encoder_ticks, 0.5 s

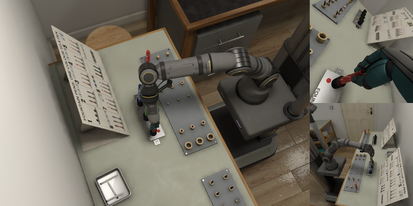R joints -6 36 -22 61 50 85 -91, 561 46 964, -1 0 -100, 27 96 0, 4, tips 12 29 104, 18 48 105, 3 45 105. Torso joints 434. Base. Camera 776 476 2148, -19 -39 -90, -92 38 3
1985,2462,1801,2742,2616,3012,1011,4,12,29,104,18,48,105,3,45,105,434,0,0,2048

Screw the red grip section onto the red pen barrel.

1813,2271,1707,3033,2523,2647,1387,0,14,42,100,17,40,103,4,42,103,434,0,0,2048
